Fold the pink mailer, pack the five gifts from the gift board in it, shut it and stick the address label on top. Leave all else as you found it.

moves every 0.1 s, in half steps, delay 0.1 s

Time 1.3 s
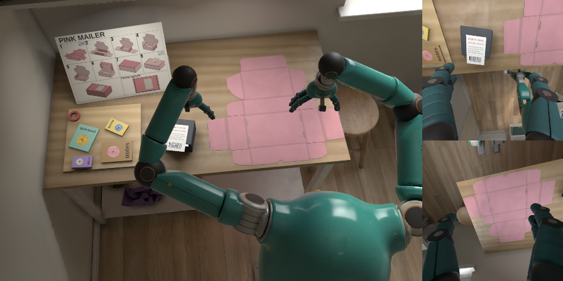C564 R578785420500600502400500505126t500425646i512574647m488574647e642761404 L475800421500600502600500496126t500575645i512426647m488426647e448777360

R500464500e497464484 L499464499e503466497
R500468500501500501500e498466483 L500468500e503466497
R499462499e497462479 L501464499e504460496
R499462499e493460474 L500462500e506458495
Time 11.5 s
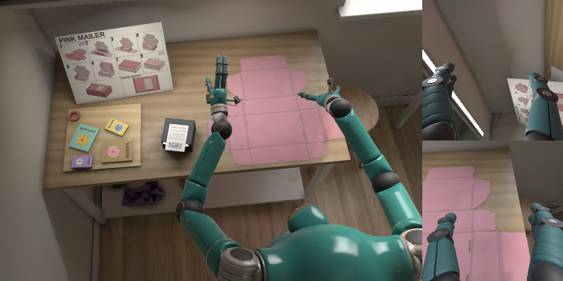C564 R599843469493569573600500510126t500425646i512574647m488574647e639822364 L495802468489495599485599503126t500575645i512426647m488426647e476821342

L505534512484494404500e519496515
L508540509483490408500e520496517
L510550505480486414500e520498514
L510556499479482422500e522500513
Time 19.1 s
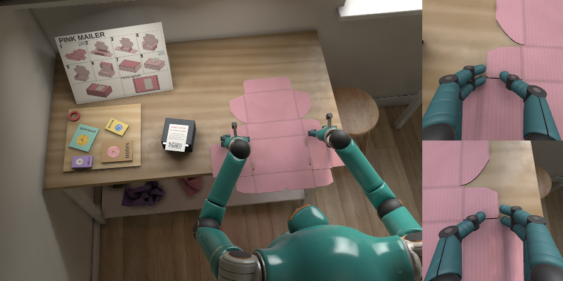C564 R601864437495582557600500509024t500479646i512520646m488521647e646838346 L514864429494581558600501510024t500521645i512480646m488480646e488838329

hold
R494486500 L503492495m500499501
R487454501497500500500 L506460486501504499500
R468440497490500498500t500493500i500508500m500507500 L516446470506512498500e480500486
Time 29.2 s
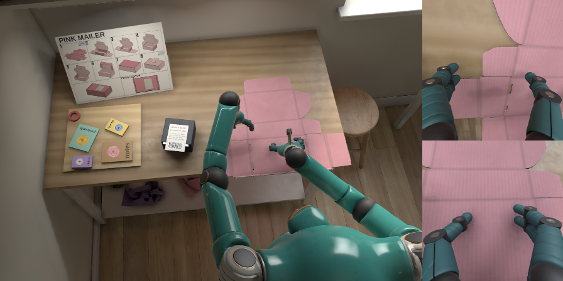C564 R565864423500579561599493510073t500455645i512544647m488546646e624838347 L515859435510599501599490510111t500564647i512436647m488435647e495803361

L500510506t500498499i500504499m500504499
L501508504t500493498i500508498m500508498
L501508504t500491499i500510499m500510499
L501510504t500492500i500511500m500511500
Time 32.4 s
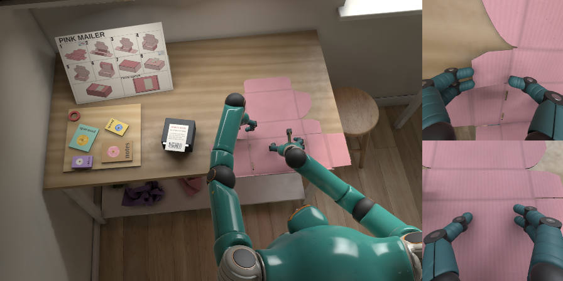C564 R564864423500579561599493510073t500455645i512544647m488547646e624838347 L520861436509600501599491509052t500534629i512464632m488464632e500802363

Lt500500501i500510497
Li500509498m500510498
Li500508498
Lt500499500
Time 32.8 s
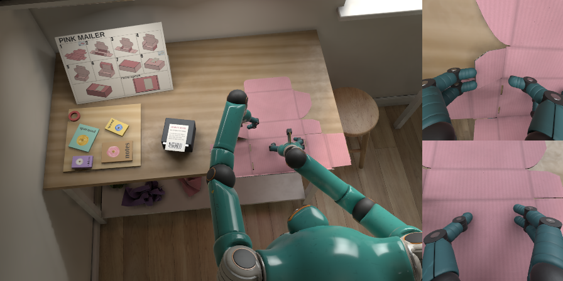C564 R564864423500579561599493510073t500455645i512544647m488547646e624838346 L520858437509600501599491509048t500534630i512468630m488468630e501801363

L521500503
L534488505
L542486505499502493500i500506499
L548496506499502487500i500504501m500505501
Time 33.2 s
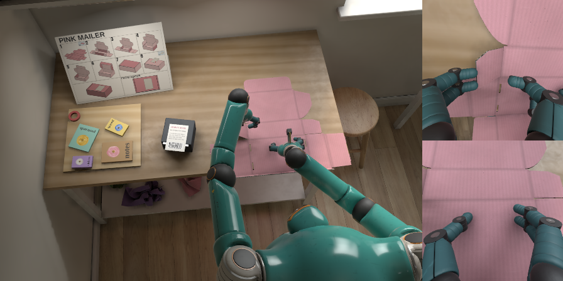C564 R564864423500579561599493510073t500455645i512544647m488547646e624838346 L523855437509600501599491509046t500533630i512470629m488470629e502800364

L552506507502500485500t500503503i500501506m500501506
L559510506507498483500t500502502i500500504m500500506
L562516507507498483500t500504507i500488517m500489518
L558518505505500482500t500506509i500489514m500490515
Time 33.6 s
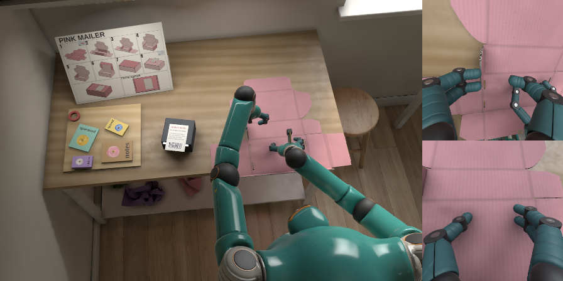C564 R565864423500579562599493510073t500455645i512544647m488547646e624838346 L535851438519598506598481509041t500535632i512477629m488478628e505801363

L549516504504500478500t500503504i500487508m500481513
L548498508506500476500t500505507i500491504m500485507e500512494
L538510507503500476500m500487506
L528524505501500480500m500491504
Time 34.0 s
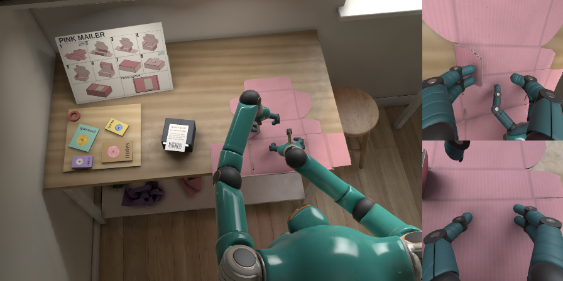C564 R565864423499579561599493510073t500455645i512544647m488547646e624839347 L546853438533594509594466508066t500541642i512459644m488456646e506806362

L520532504501500483500i500499501
L512530505501500486500t500501500m500500501
L507524505m500503499
Lm500504499
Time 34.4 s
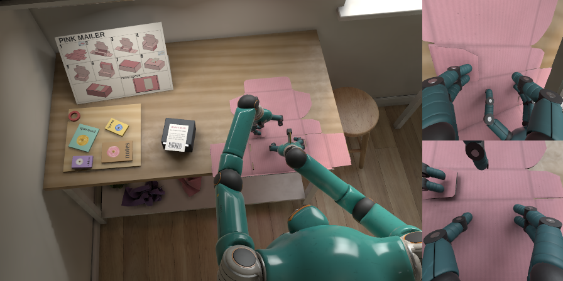C564 R565864423500579561599493510073t500455645i512544647m488547646e624838347 L550857439544589510589456508073t500543644i512457645m488450648e507807361

L501506501501498504500m500505498
L496488501503496516500m500506499
L482472500507496526500m500505499
L467470499511496530500m500504499
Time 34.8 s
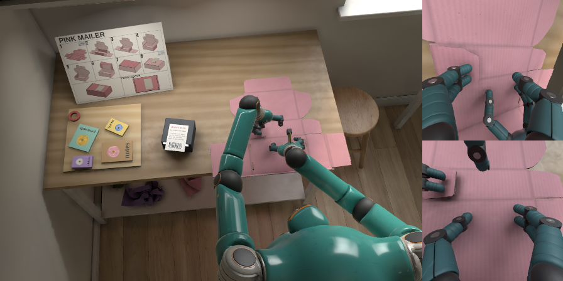C564 R565864423500579561599493510073t500455645i512544647m488547646e624839347 L549856439536593512593463508070t500544644i512457645m488455646e505808361

L456482496514496533500
L452494497515496532500t500501501i500499501m500500501
L450512504512498529500t500506502i500495501m500494501
L452526516507502523500t500502502i500499501m500498501
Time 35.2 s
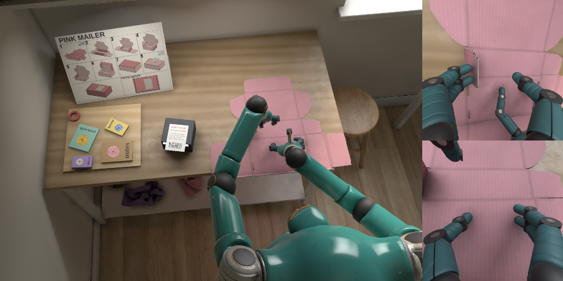C564 R565864423500579561599493510073t500455645i512544647m488547646e624838347 L537852438509597524599488508073t500546645i512455646m488456647e499811358

L455534524505504517500t500508501i500492501m500491500
L454534527505504514500
L466528519503502513500t500506500m500493500
L485514510
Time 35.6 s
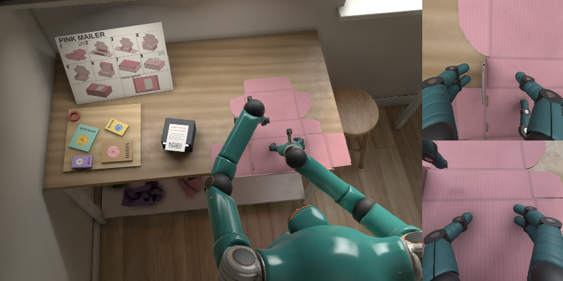C564 R565864423500579561599493510073t500455645i512544647m488547646e624838347 L528858442500596527600499506086t500552646i512449647m488449647e498810359

hold
L500504503
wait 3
L500506503
hold
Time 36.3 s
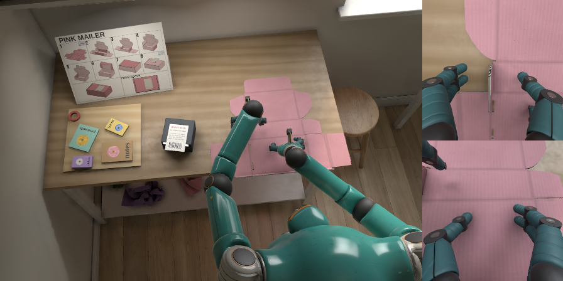C564 R565864423500579561599493510073t500455645i512544647m488547646e624838347 L528859442498596528600500506089t500554646i512448647m488447647e498810359

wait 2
Lt500502500i500498500m500498500
Lt500507501i500492501m500493501
Lt500511502i500485501m500486501
Lt500515501i500482500m500483500
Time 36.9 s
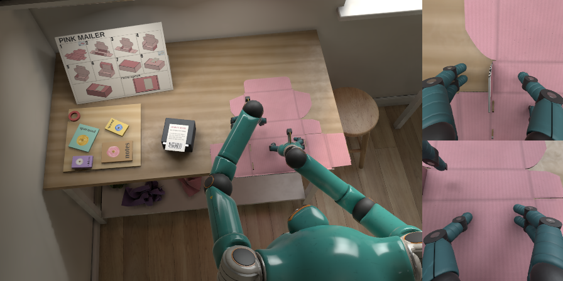C564 R565864423500579561599493510073t500455645i512544647m488547646e624838347 L528859442498596528600500506099t500558646i512443648m488443647e498810359

Lt500513499i500487499m500486499
Lt500510498
hold
hold
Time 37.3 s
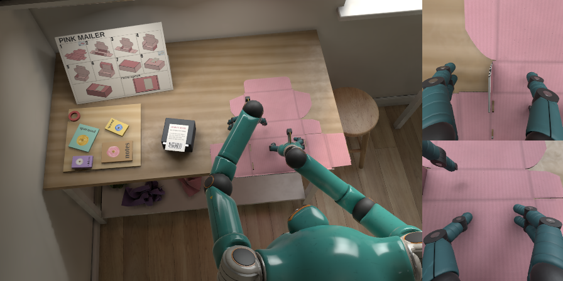C564 R565864423500579561599493510073t500455645i512544647m488547646e624838347 L528859442498596528600500506126t500574646i512427647m488426647e498810359

Lt500499500m500501500
Lt500495500i500504500m500505500
Lt500495500
Lt500496500i500504500m500504500
Lt500496500i500503500m500504500
Li500503500m500504500
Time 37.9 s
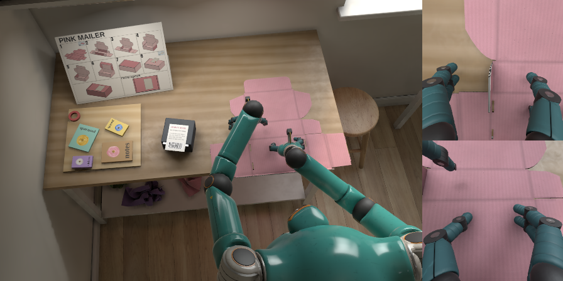C564 R565864423500579561599493510073t500455645i512544647m488547646e624838347 L528859442498596528600500506118t500568646i512432647m488433647e498810359

Lt500497500i500503500m500504500
Lt500497499i500503499m500504499
Li500503499m500504499
Lt500497500i500503500m500504500
Lt500497500i500504500m500505500
Lt500497500i500505500m500506500
Lt500497500m500505500
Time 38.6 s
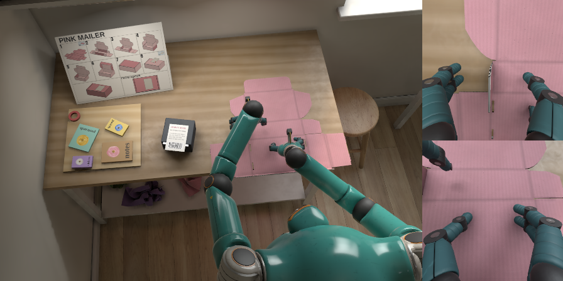C564 R565864423500579561599493510073t500455645i512544647m488547646e624838347 L528859442498596528600500506105t500562645i512439647m488441647e498810359

Lt500497500i500504500m500505500
Lt500497500i500505500m500506500
Lt500497500i500505500
Lt500496500i500505500m500506500
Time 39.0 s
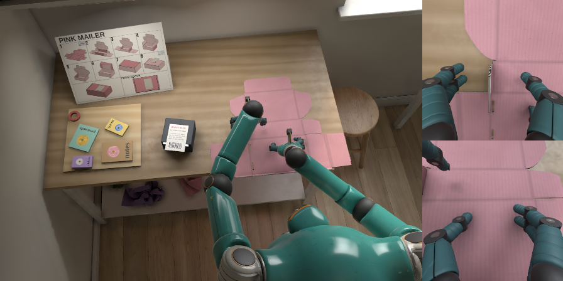C564 R565864423499579561599493510073t500455645i512544647m488547646e624838347 L528859442498596528600500506095t500559645i512444647m488448646e498810359

Lt500496500i500505500m500506500
Lt500496500i500505500m500506500
Lt500496500i500505500m500505500
Lt500496500i500505500m500505500
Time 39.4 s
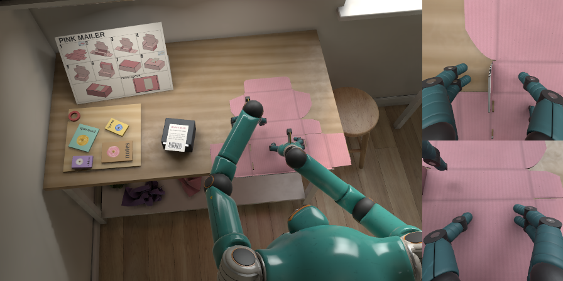C564 R565864423499579561599493510073t500455645i512544647m488547646e624838347 L528859442498596528600500506085t500554645i512450647m488454646e498810359

Lt500496500i500505500m500505500
Lt500495500i500505500m500505500
Lt500495500i500505500m500505500
Lt500495500i500505500m500505500
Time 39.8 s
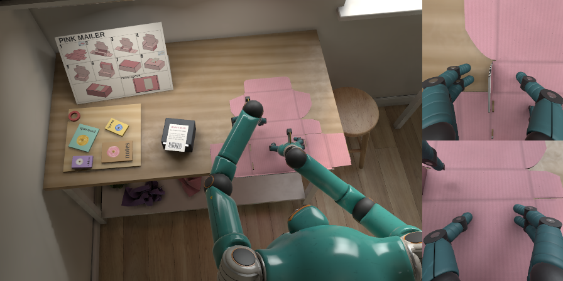C564 R565864423499579561599493510073t500455645i512544647m488547646e624838347 L528859442498596528600500506074t500549645i512456647m488460646e498810359

Lt500496500i500505500m500505500
Lt500496500i500505500m500505500
Lt500495500i500505500m500505500
Lt500495500i500505500m500505500
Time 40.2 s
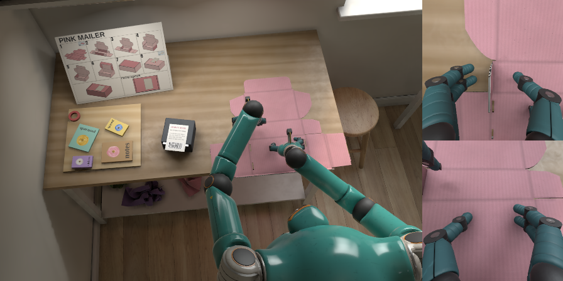C564 R565864423499579561599493510073t500455645i512544647m488547646e624838347 L528859442498596528600500506064t500544645i512461647m488465646e498810359

Lt500495500i500505500m500505500
Lt500495500i500505500m500505500
Lt500495500i500505500m500505500
Lt500495500i500505500m500505500
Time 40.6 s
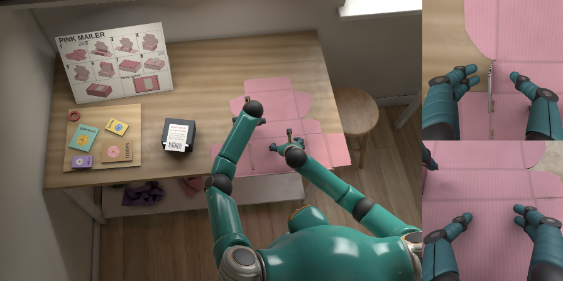C564 R565864423499579561599493510073t500455645i512544647m488547646e624838347 L528859442498596528600500506052t500538645i512467647m488471646e498810359

Lt500495500i500505500m500505500
Lt500495500i500505500m500505500
Lt500495500i500505500m500505500
Lt500495500i500505500m500505500
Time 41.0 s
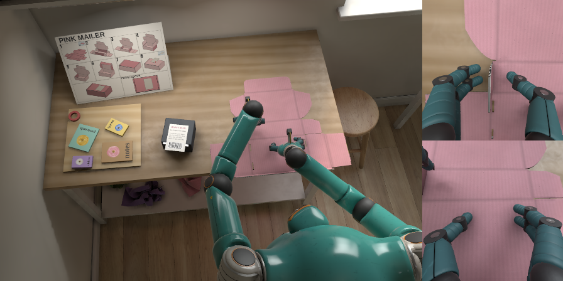C564 R565864423499579561599493510073t500455645i512544647m488547646e624838347 L528859442498596528600500506039t500532645i512473647m488477646e498810359

Lt500495500i500505500m500505500
Lt500495500i500505500m500505500
Lt500495500i500505500m500505500
Lt500495500i500505500m500505500
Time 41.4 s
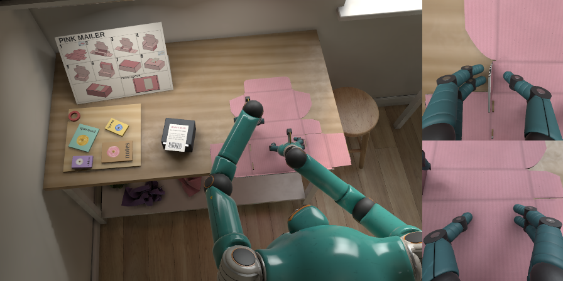C564 R565864423499579561599493510073t500455645i512544647m488547646e624838347 L528859442498596528600500506029t500526645i512478647m488482646e498810359

Lt500495500i500505500m500505500
Lt500495500i500505500m500505500
Lt500495500i500505500m500505500
Lt500495500i500505500m500505500
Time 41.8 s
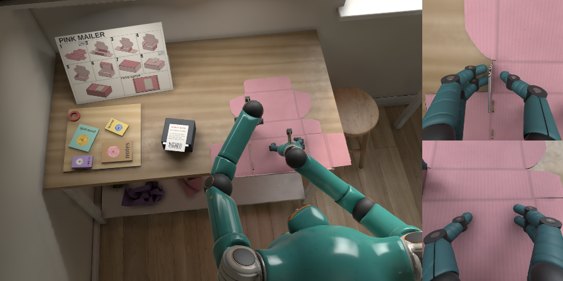C564 R565864423499579561599493510073t500455645i512544647m488547646e624838347 L528859442498596528600500506017t500520645i512484647m488488647e498810359

Lt500495500i500505500m500505500
Lt500495500i500505500m500505500
Lt500495500i500505500m500505500
Lt500495500i500505500
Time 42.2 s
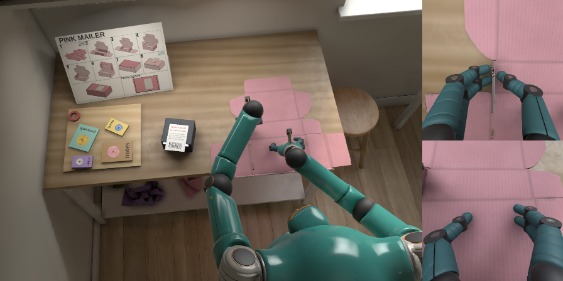C564 R565864423499579561599493510073t500455645i512544647m488547646e624838347 L528859442498596528600500506006t500514645i512489647m488493647e498810359

Lt500495500i500505500
Lt500499499i500501499m500502499
Lt500487494i500509495m500512494
Lt500476486i500518490m500521488
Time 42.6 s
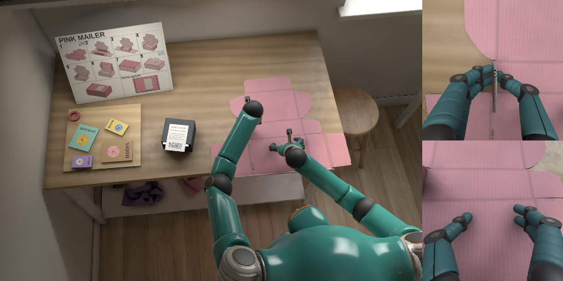C564 R565864423499579561599493510073t500455645i512544647m488547646e624838347 L528859442498596528600500506001t500512646i512493647m488494647e498810359

Lt500470481i500523487m500526485
Li500522488
Lm500526485
hold
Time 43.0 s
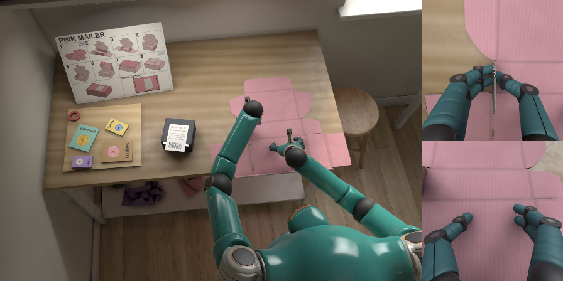C564 R565864423499579561599493510073t500455645i512544647m488547646e624838347 L527859442498596528600501506000t500509644i512495645m488496646e498810359

hold
L501500504
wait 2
L503496500501500499500t500474484i500520490m500524487
L504490496503500500500t500479489i500515493m500519490
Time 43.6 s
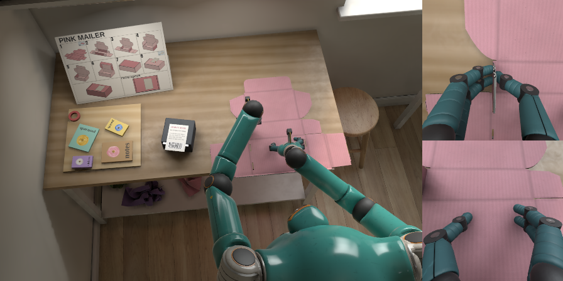C564 R565864423500579561599493510073t500455645i512544647m488547646e624838347 L528858442498596528600500506000t500509644i512495645m488495646e498810358

L503488492504500499500t500484492i500512495m500516492
L504484486504502499500t500487493i500509496m500514493e475508490
L503482479506502500500t500488494i500507497m500513494e472508487
L503482476506500500500t500489495i500506498m500512494
